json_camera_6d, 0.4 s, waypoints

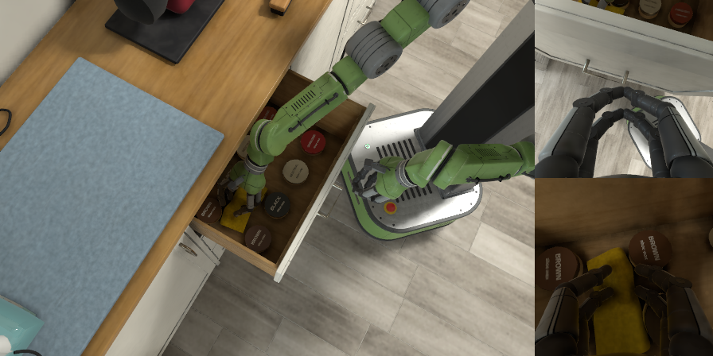R -92 73 1162, -39 68 63, -77 -61 19, 31, tips 18 -24 147, 18 23 146, -18 23 147, -18 -23 146. L 234 17 1033, -41 17 89, 26 -92 29, 0, tips 18 4 146, 18 -5 146, -18 -5 146, -18 5 146. Camera 1760, 1 -31 -95
{"right": {"position": [-0.092, 0.073, 1.162], "rotation": [-0.511, 0.408, -0.757, -0.768, -0.612, 0.188], "gripper": 0.031, "thumb": [0.018, -0.024, 0.147], "index": [0.018, 0.023, 0.146], "middle": [-0.018, 0.023, 0.147], "ring": [-0.018, -0.023, 0.146]}, "left": {"position": [0.234, 0.017, 1.033], "rotation": [-0.874, -0.350, -0.338, 0.255, -0.921, 0.294], "gripper": 0.000, "thumb": [0.018, 0.004, 0.146], "index": [0.018, -0.005, 0.146], "middle": [-0.018, -0.005, 0.146], "ring": [-0.018, 0.005, 0.146]}}

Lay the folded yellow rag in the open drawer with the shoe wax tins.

{"right": {"position": [-0.092, 0.072, 1.162], "rotation": [-0.510, 0.412, -0.755, -0.769, -0.612, 0.185], "gripper": 0.031, "thumb": [0.018, -0.024, 0.146], "index": [0.018, 0.024, 0.146], "middle": [-0.018, 0.024, 0.147], "ring": [-0.018, -0.023, 0.147]}, "left": {"position": [0.233, 0.017, 1.033], "rotation": [-0.874, -0.350, -0.337, 0.255, -0.921, 0.294], "gripper": 0.000, "thumb": [0.018, -0.021, 0.129], "index": [0.018, 0.032, 0.119], "middle": [-0.018, 0.032, 0.119], "ring": [-0.018, -0.032, 0.119]}}
